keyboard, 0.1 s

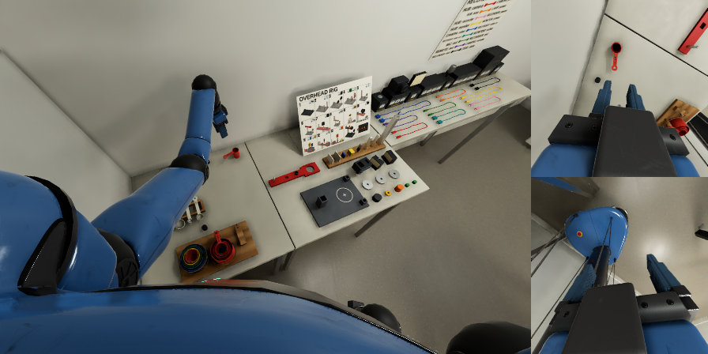R 230 754 -24, 0 100 0, 98 0 -21, 94. L -185 665 642, 8 100 6, 62 0 -79, 30. Base. Head 12 58. Camera 898, 0 85 53, 100 0 0

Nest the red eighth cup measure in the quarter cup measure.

L> r2 w5 q1
